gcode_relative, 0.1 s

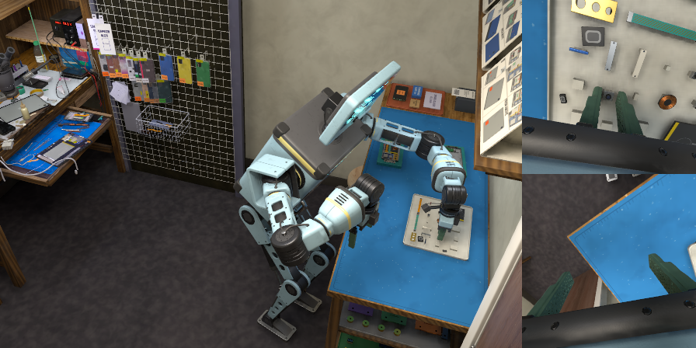R 389 -212 1057, 0 0 -100, 0 100 0, 110. L 568 137 877, 0 1 -100, -30 95 1, 22. Base. Camera 850 -1358 2329, -47 60 -65, 79 61 0

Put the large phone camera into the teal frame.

T2 G91 G1 X-0.3 Y0.3 Z0.0 A0.0 B0.0 C0.0 S19.0
